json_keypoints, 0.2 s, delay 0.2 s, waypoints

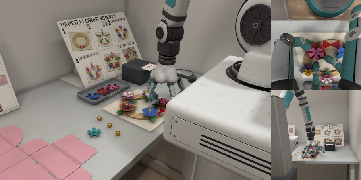R 367 -159 33, 0 -1 -100, 82 58 0, 46, tips 0 -31 133, 107 -35 134, 18 25 133, -18 25 133, -106 -35 135. Base. Camera 16 496 442, 53 -72 -45, -80 -60 3
{"arm": {"points": [366.5, -158.1, 152.8, 340.1, -178.0, 32.8, 393.8, -139.9, 32.8], "thumb": [0.0, -31.0, 132.5], "index": [107.3, -35.0, 134.2], "middle": [17.9, 25.2, 133.0], "ring": [-18.2, 25.0, 132.9], "little": [-106.5, -34.6, 134.9]}, "base": [0.0, 0.0, 0.000]}

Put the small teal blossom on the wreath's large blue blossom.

{"arm": {"points": [367.6, -151.4, 175.8, 341.0, -171.4, 55.8, 395.2, -133.1, 55.8], "thumb": [0.0, -30.8, 132.5], "index": [112.5, -36.3, 129.6], "middle": [18.5, 25.8, 133.0], "ring": [-18.5, 25.3, 132.9], "little": [-112.0, -36.5, 129.3]}, "base": [0.3, 0.2, -0.001]}
